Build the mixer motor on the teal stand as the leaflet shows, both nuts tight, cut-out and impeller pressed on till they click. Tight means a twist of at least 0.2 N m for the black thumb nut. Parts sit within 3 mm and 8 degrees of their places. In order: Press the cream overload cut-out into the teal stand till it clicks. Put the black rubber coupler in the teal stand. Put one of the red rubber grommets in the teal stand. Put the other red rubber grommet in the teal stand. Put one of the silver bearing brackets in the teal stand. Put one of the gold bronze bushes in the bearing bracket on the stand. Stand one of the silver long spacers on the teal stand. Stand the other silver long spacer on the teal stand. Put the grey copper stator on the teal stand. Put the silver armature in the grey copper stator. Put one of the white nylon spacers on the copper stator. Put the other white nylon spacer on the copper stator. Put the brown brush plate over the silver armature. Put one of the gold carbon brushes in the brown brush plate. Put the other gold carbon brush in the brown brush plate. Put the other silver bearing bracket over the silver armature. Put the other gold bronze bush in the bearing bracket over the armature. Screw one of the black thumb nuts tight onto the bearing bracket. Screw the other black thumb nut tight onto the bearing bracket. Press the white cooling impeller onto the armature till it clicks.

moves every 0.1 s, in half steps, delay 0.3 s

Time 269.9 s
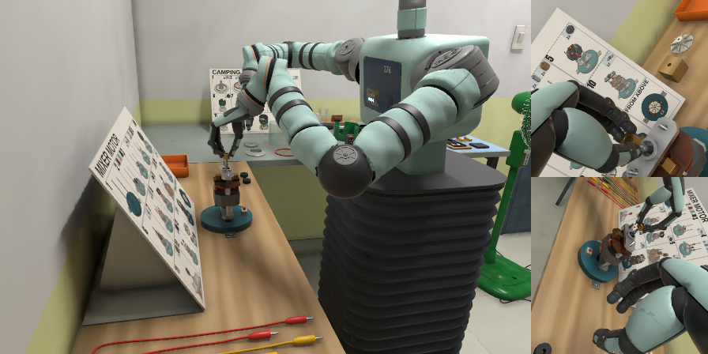C521 R489567520500600500473500404028t513519604i520559605m505559605e522523610 L479570461500600500600500495008t513471604i520451606m506450605e536556400

hold
L504498499502500500500
L504498499503500503500
L502498498
L502500498502500500500
L502502500
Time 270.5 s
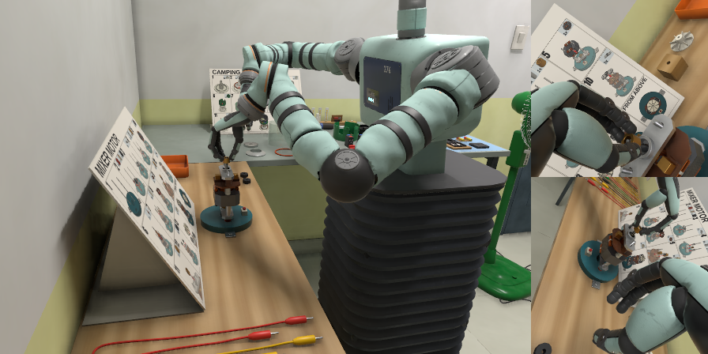C521 R489567520500600500473500404028t513519604i520559605m505559605e522523610 L479571461499600501600501496008t513471604i520451606m506450605e537557400

L502504500
hold
hold
hold
L502502498
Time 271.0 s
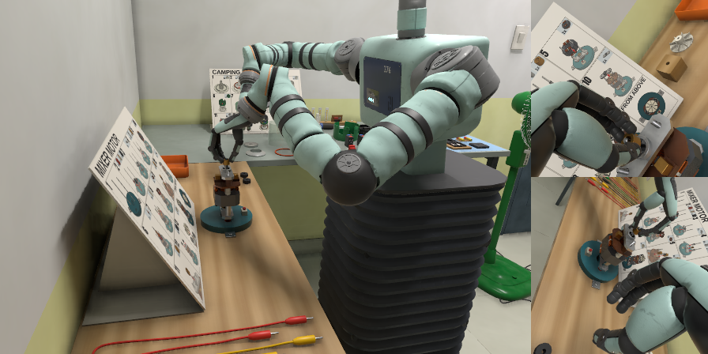C521 R489567520500600500473500404028t513519604i520559605m505559605e522523610 L479573461498600502600502496008t513471604i520451606m506450605e538558399

L502506498
L502504498
hold
hold
hold
Lt500492498
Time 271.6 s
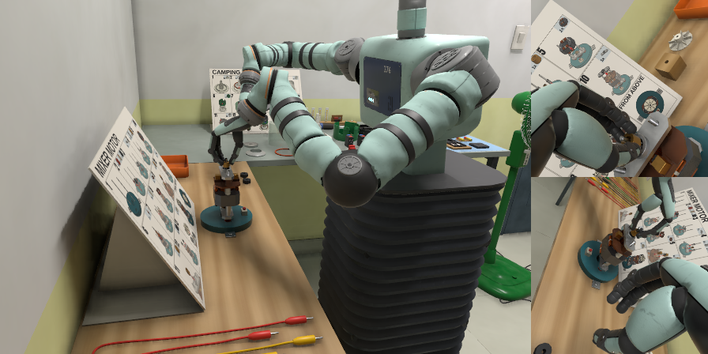C521 R489567520500600500473500404028t513519604i520559605m505559605e522523610 L479574461498600502600502496008t513472604i520451606m506450605e538559399

L504498499502500502500
L504500499
L502500498
L502502498
L502502498
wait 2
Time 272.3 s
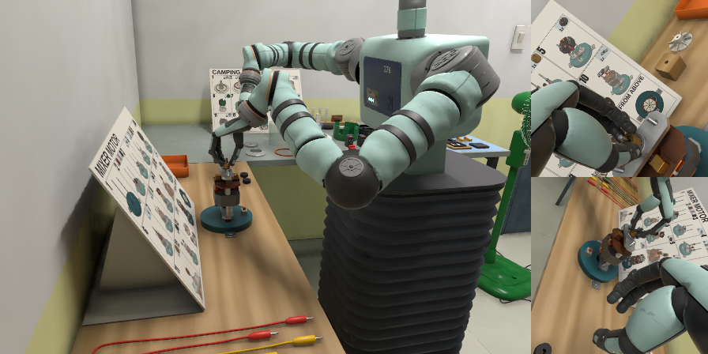C521 R489567520500600500473500404028t513519604i520559605m505559605e522523610 L480574461497600503600503496008t513472604i520452606m506450605e539560399

hold
Lt501496499i499502499m500503499
Lt500501500i500501500m500501500
Li500499500m500499500
Lt500502500i500498500m500498500
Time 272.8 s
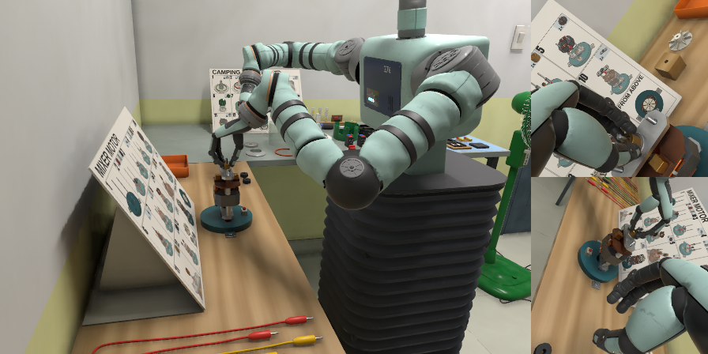C521 R489567520500600500473500404028t513519604i520559605m505559605e522523610 L479575461497600503600503496008t513472604i520452606m506450605e539560399

Lt500502500i500497500m500497500
Lt500503500i500497500m500497500
Lt500503500i500496500m500496500
Lt500502500i500496500m500498500
hold
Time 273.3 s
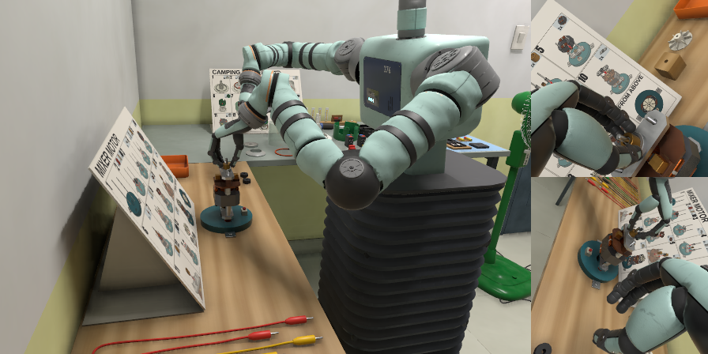C521 R489567520500600500473500404028t513519604i520559605m505559605e522523610 L479575461497600503600503496014t513474604i520449606m506447606e539560399

hold
L502492500
L502482498
L502474498
L502472498
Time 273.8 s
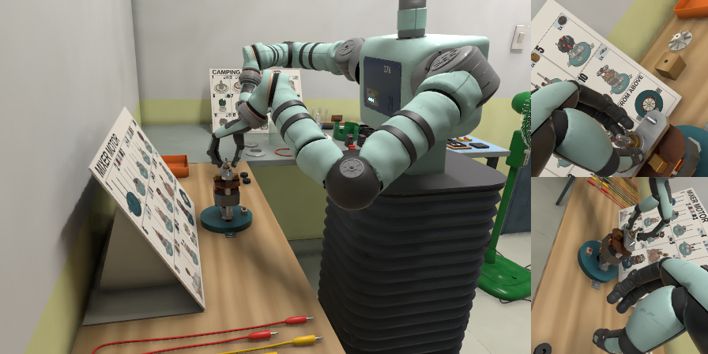C521 R489567520500600500473500404028t513519604i520559605m505559605e522523610 L479575461497600503600503496019t513477604i521445606m506444606e539560399

L502478498
hold
hold
hold
R504508501500504500500t500495500i500505500m500505500 L511480488500506500500
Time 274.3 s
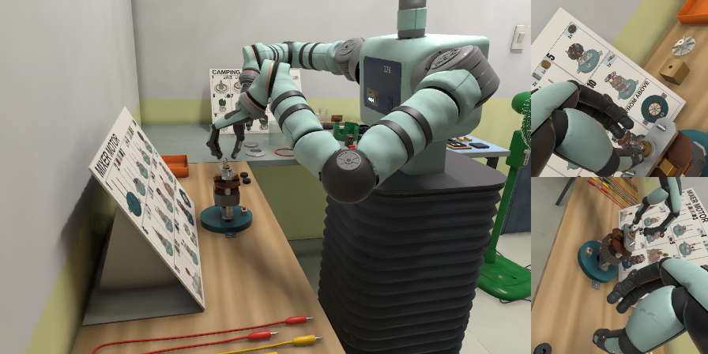C521 R489567520500600500473500404028t513519604i520559605m505559605e522523610 L479570461497600503600503496019t513477604i521444606m506444606e537557399

R504520501500510500500 L522466474500514500500
R505538503500520500500 L535474453500522500500
R506556508502528500500 L546490435498530500500e557510441
R506566508502532500500 L549498427498534500500e569516440
R506572510500534502500 L551500428498534498500e575510441
R506574512500534502500 L551500430498534498500e576506446
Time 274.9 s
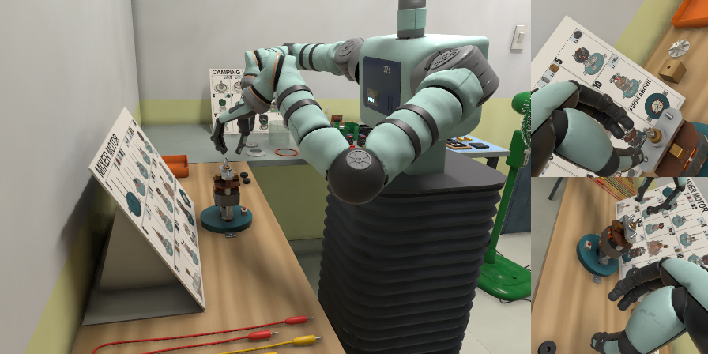C521 R489572520501600500465500406036t513515604i520564605m505564605e523525611 L484565455497600503599503486020t513477604i521444606m506444606e541555392

R506570510500534500500 L551500430498534500500e579502452
R506562510502532500500 L549502429498534500500e577500458
R505552507502526502500 L549500429498534498500e576498464
R503536505500518502500 L551500428497532497500e572496471
R503520505500510500500 L549500431496532499500e567494476
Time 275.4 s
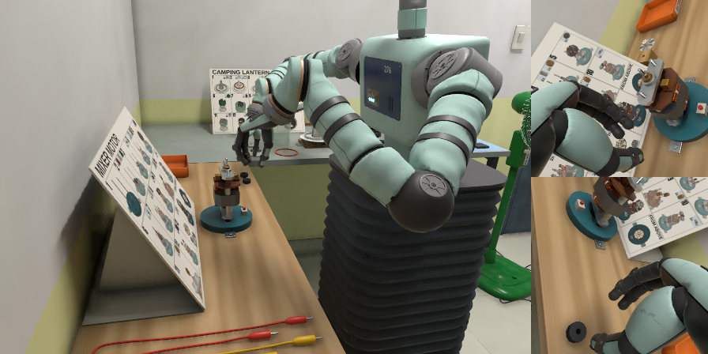C521 R491592523501600500438500422037t513514604i520564605m505564605e527538611 L497566436498600502589502455020t513477604i521444606m506444606e562558376

R503508503502506500500 L542500440498530500500e555492482
L536500451498524498500e542492487
R500498500500500500500 L525500465498516498500
L515498479498510498500
L509498490
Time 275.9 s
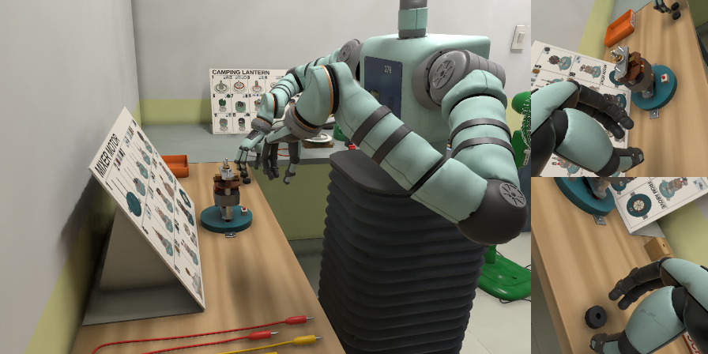C521 R491601524501600500427500432037t513514604i520564605m505564605e530546611 L509566419499600501573501432020t513477604i521444606m506444606e581557369

hold
L502498500500500500500
hold
R500500500t500503500i500497500m500497500
R495516493i499498500m500499500
